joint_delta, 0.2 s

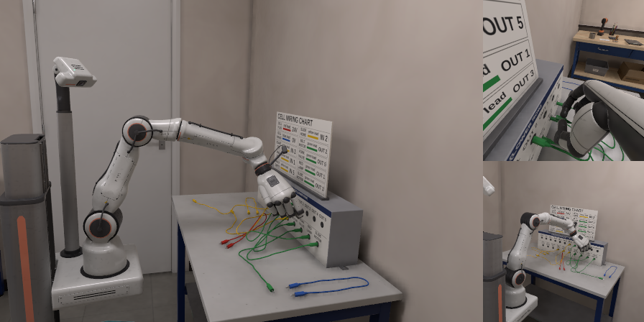R joints 11 15 90 -55 62 97, 714 -232 127, 48 3 -87, -11 -99 -10, 0, tips 26 53 154, 30 78 157, 9 64 89, -14 61 79, -31 59 72. Torso joints 284. Base. Camera 66 -1282 573, 37 91 -20, 93 -37 4

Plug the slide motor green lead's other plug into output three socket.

R498528447503568431501t503519489i500482489m500500500r500500500l501500500
